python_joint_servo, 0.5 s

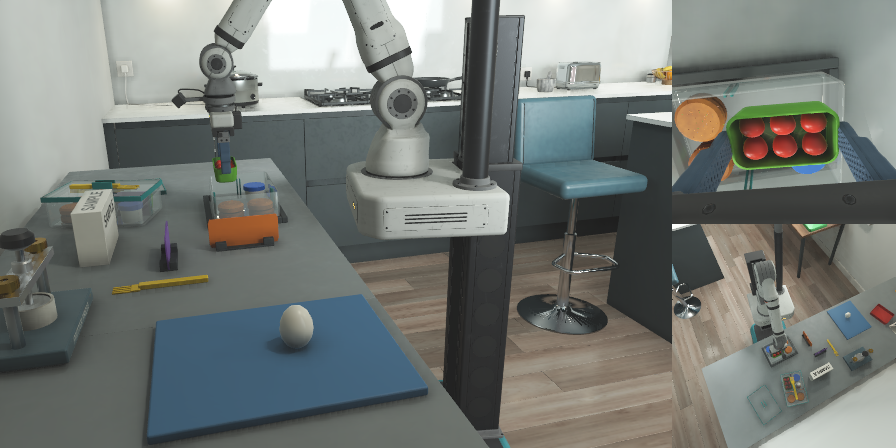R joints 1 16 129 -10 35 -3, 456 -27 112, 1 -10 -99, 18 -98 10, 89. Torso joints 552. Base. Camera 291 1267 383, -7 -95 -32, -100 7 -2
arm.servo_j([0.014, 0.286, 2.244, -0.175, 0.603, -0.050])
arm.gripper.move(0.089)
torso.move(0.552)
base.move(0.000, 0.000, 0.000)

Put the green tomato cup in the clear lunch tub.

arm.servo_j([0.026, 0.362, 2.258, -0.187, 0.511, -0.044])
arm.gripper.move(0.088)
